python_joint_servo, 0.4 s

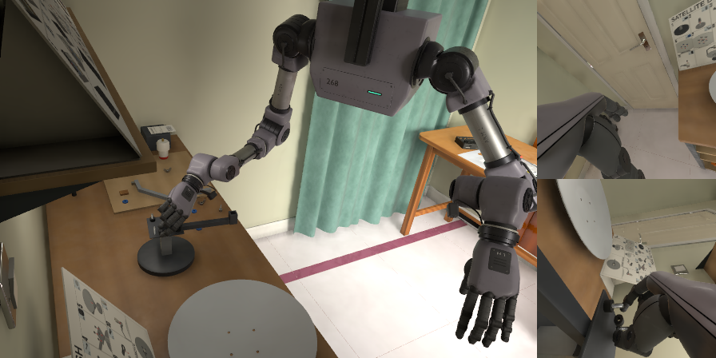R joints -15 11 106 18 -24 -59, 478 -339 141, 62 -40 -67, 68 70 21, 16, tips 15 24 124, 22 68 125, 5 44 74, -11 40 66, -27 38 59. L joints -1 43 124 26 -82 33, 461 420 306, 0 0 -100, -98 -20 0, 96, tips 15 12 123, 26 -105 124, 5 -106 125, -16 -106 122, -40 -102 103. Torso joints 630. Base. Camera 1124 346 857, -75 -42 -50, -53 84 9
right.servo_j([-0.267, 0.198, 1.842, 0.312, -0.428, -1.026])
right.gripper.move(0.016)
right.move_thumb(0.015, 0.024, 0.124)
right.move_index(0.022, 0.068, 0.125)
right.move_middle(0.005, 0.044, 0.074)
right.move_ring(-0.011, 0.040, 0.066)
right.move_little(-0.027, 0.038, 0.059)
left.servo_j([-0.026, 0.745, 2.164, 0.461, -1.434, 0.571])
left.gripper.move(0.096)
left.move_thumb(0.015, 0.012, 0.123)
left.move_index(0.026, -0.105, 0.124)
left.move_middle(0.005, -0.106, 0.125)
left.move_ring(-0.016, -0.106, 0.122)
left.move_little(-0.040, -0.102, 0.103)
torso.move(0.630)
base.move(0.000, 0.000, 0.000)

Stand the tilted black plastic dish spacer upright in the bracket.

right.servo_j([-0.267, 0.194, 1.830, 0.319, -0.414, -1.038])
right.move_thumb(0.016, 0.025, 0.125)
right.move_index(0.023, 0.068, 0.125)
right.move_middle(0.005, 0.043, 0.074)
right.move_ring(-0.011, 0.041, 0.066)
right.move_little(-0.027, 0.038, 0.060)
